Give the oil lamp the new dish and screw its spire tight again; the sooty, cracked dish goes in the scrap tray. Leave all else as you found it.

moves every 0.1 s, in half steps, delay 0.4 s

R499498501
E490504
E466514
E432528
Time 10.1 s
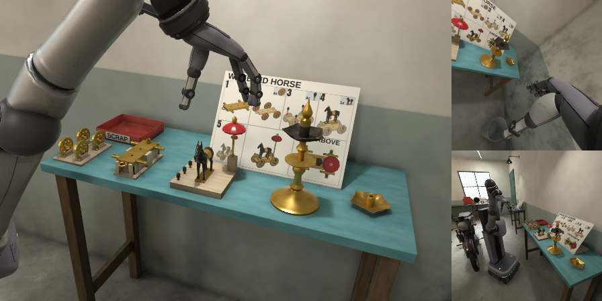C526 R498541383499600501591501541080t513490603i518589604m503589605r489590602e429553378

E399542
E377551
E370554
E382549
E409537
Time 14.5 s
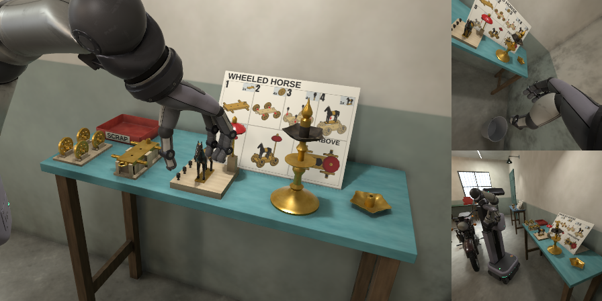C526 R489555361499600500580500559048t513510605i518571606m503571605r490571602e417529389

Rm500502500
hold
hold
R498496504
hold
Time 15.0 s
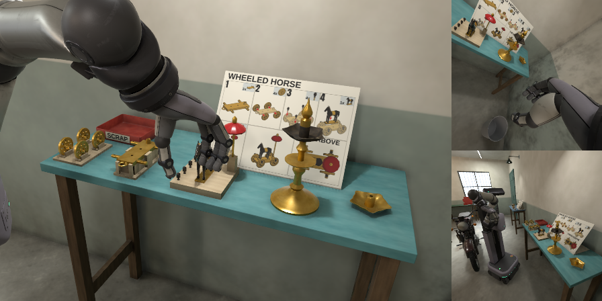C526 R488555360499600500580501560044t513512605i518568606m503569605r490570602e417529388

hold
R498498504
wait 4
Re498490500
hold
R498500502e498478504
Re500476506
Re500470508
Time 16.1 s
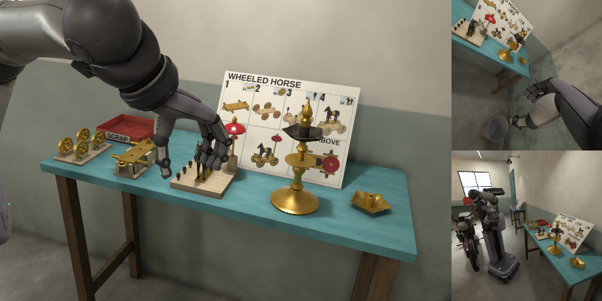C526 R488555360499600500580501560047t513510605i518569605m503570605r490570602e417529389

Re500468508
Re502464508
Re502460508
Re504458508
Re504454508
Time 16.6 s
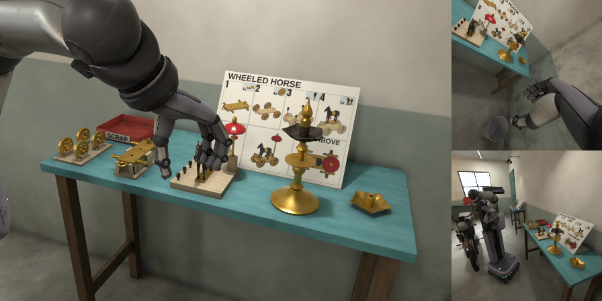C526 R488555360499600500580501560047t513510605i518569605m503569605r490570602e416524390

Re506452508
Re506450508
Re508450506
Re508450504
Re508450504
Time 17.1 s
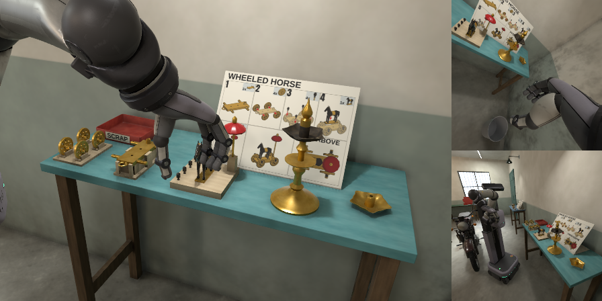C526 R488555360499600500580501560047t513510605i518569605m503569605r490570602e417515391

Re510450502
Re512450502
Re512450500
Re512450500
Re514450498
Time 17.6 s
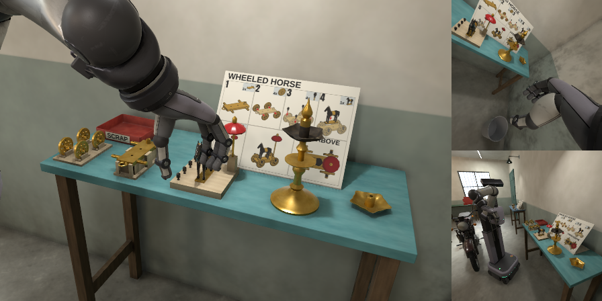C526 R488555360499600500580501560047t513510605i518569605m503570605r490570602e418505392

Re516450496
Re516450496
Re516450494
R498498502e518450495
Re520450493
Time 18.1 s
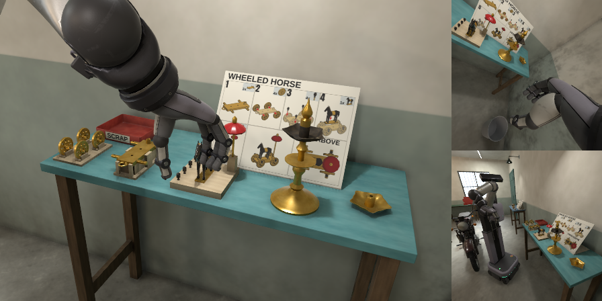C526 R488555360499600500580501560047t513510605i518569605m503569605r490570602e421495393

Re518454493
Re516462492
R498498502e514470494
Re512476496
hold
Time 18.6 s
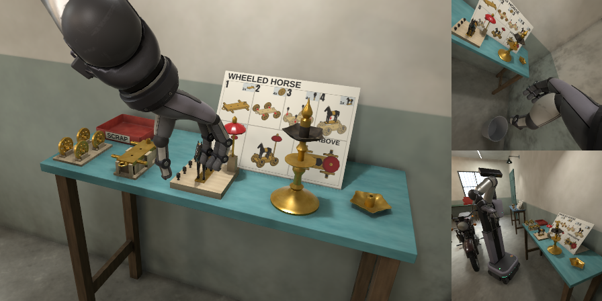C526 R488555360499600500580501560047t513510605i518569605m503569605r490570602e424485391

Re506484496
R498496502
hold
hold
hold
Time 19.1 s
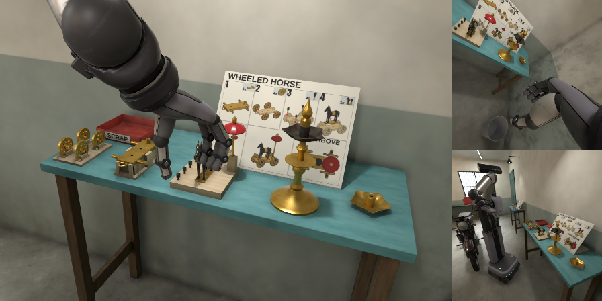C526 R488555360499600500580501560047t513510605i518569605m503569605r490570602e426480390

B500499501
B501496506
B503491514
B504484524
B506478534
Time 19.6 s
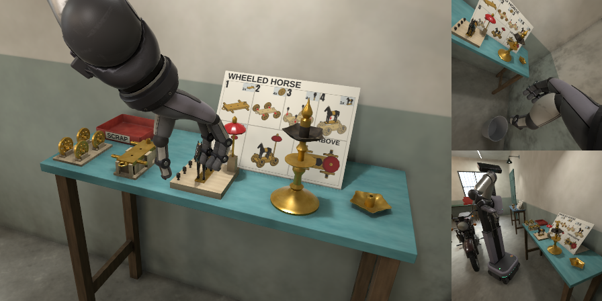C526 R488555360499600500580501560047t513510605i518569605m503569605r490570602e427479390

B508472543
B510467552
R502500502 B512463559
B514459566
B515455572
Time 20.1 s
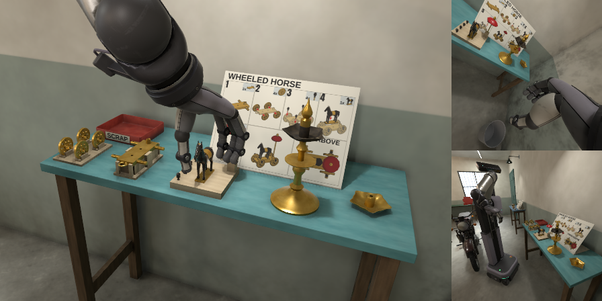C526 R497555366499600500574501567047t513510605i518569605m503569605r490570602e433479389

B516451577
B517449581
B518447584
B518446586
B518445586
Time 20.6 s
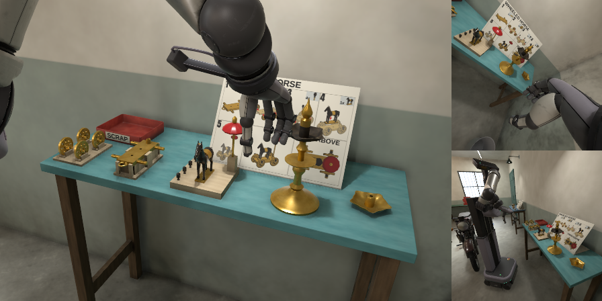C526 R517555383499600500556501583047t513510605i518569605m503570605r490570602e450479390

B518446586
B518447584
B518449582
B517451578
B515454573
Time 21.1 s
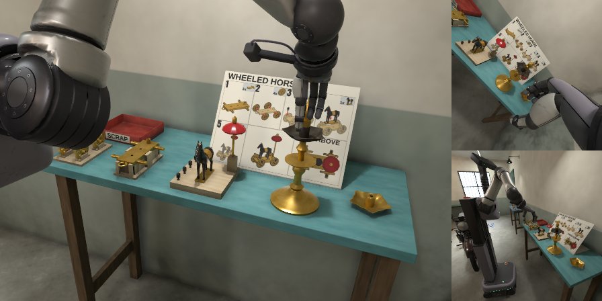C526 R537555410499600500528501596047t513510605i518569605m503569605r490570602e469479397

B513457567
B512461561
B511466554
B509472545
B507477536
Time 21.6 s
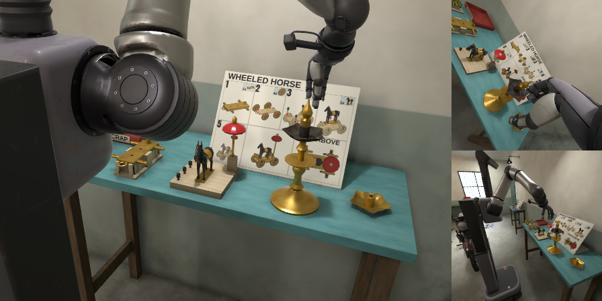C526 R546555438499600499501501600047t513510605i518569605m503570605r490570602e484479408

B505483527
B503489518
B501495508
hold
hold
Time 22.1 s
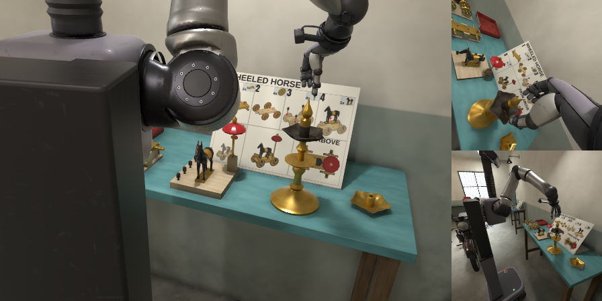C526 R548555456500600499486501599047t513510605i518569605m503569605r490570602e491479415

hold
hold
hold
hold
hold
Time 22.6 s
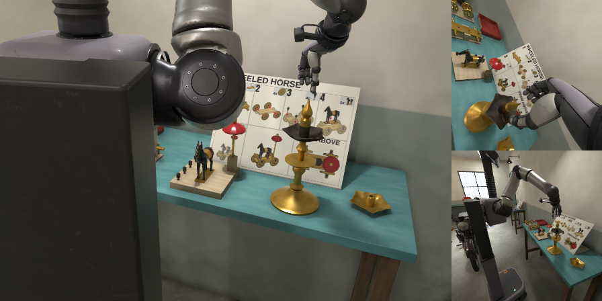C526 R547555457500600499484501599047t513510605i518569605m503569605r490570602e492479416

R503514514500504500500
R510530529500508500500
R512550539500514500500
R511562539500516500500
R507574528500516500500
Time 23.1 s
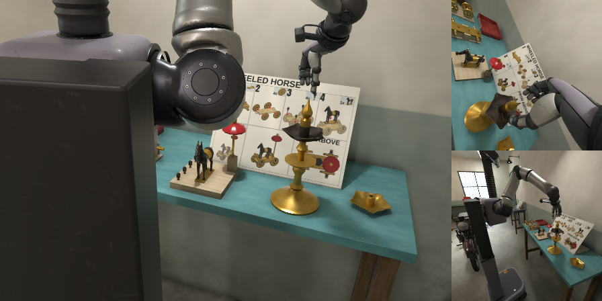C526 R548555457500600499485501599047t513510605i518569605m503569605r490570602e492479416

R503580516502516499500
R501584506502516499500
R499578503502522499500
R498556501500554500500
R498530501500590500500e444508508
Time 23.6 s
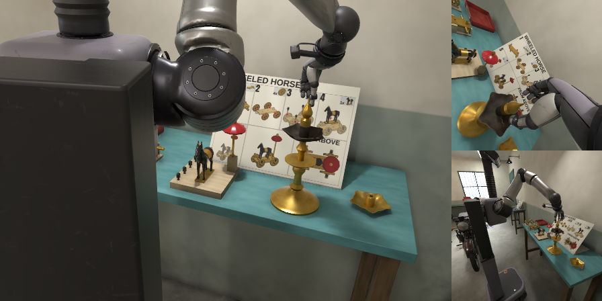C526 R550568464499600499495501600047t513510605i518569605m503570605r490570602e497485423

R496510500500620500500e433488486
R495500498499632498500e455470467
R496498497500638500500
R502498499501638497500
R503498501501638497500
